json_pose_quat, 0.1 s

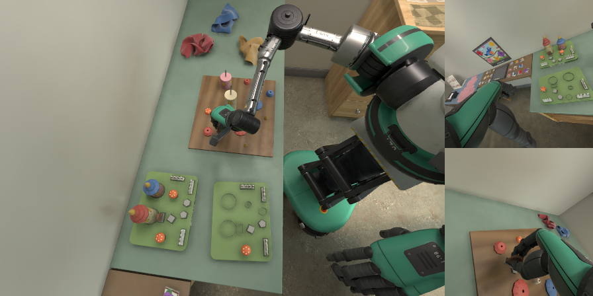R 538 -329 109, 1 -9 -100, 24 -97 9, 1, tips 15 37 124, 24 53 125, 7 54 125, -10 42 56, -22 41 51. L 438 153 361, 0 0 -100, -100 0 0, 96, tips 15 12 123, 21 -106 124, 4 -106 125, -13 -107 122, -28 -104 102. Base. Camera 655 30 797, -12 -37 -92, -92 39 -3
{"right": {"position": [0.538, -0.329, 0.109], "rotation": [0.045, 0.992, 0.121, 0.002], "gripper": 0.001, "thumb": [0.015, 0.037, 0.124], "index": [0.024, 0.053, 0.125], "middle": [0.007, 0.054, 0.125], "ring": [-0.010, 0.042, 0.056], "little": [-0.022, 0.041, 0.051]}, "left": {"position": [0.438, 0.153, 0.361], "rotation": [0.000, 0.707, -0.707, -0.001], "gripper": 0.096, "thumb": [0.015, 0.012, 0.123], "index": [0.021, -0.106, 0.124], "middle": [0.004, -0.106, 0.125], "ring": [-0.013, -0.107, 0.122], "little": [-0.028, -0.104, 0.102]}, "base": [0.000, 0.000, 0.000]}

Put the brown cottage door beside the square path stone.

{"right": {"position": [0.551, -0.273, 0.110], "rotation": [0.042, 0.982, 0.185, 0.009], "gripper": 0.000, "thumb": [0.016, 0.049, 0.120], "index": [0.023, 0.047, 0.123], "middle": [0.006, 0.048, 0.122], "ring": [-0.010, 0.043, 0.056], "little": [-0.021, 0.041, 0.052]}}
